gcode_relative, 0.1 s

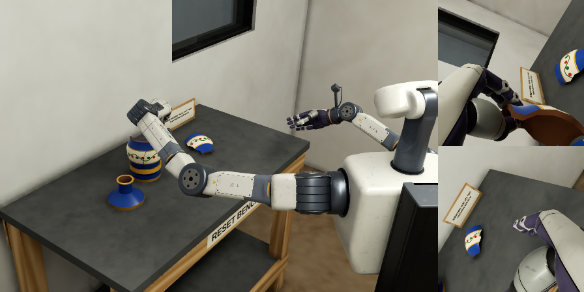R 738 117 1023, -10 95 -29, 93 -2 -36, 96, tips 15 -17 120, 21 107 123, 4 111 123, -13 112 119, -28 109 99. L 683 625 1048, 60 13 -79, -66 64 -39, 2, tips 16 -36 125, 24 -53 125, 6 -53 125, -10 -42 56, -22 -42 51. Base. Camera -969 573 1879, 87 -9 -49, -8 -100 4

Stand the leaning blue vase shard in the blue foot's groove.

T2 G91 G1 X-2.2 Y2.8 Z-5.7 A-0.1 B0.0 C-0.3 S0.0
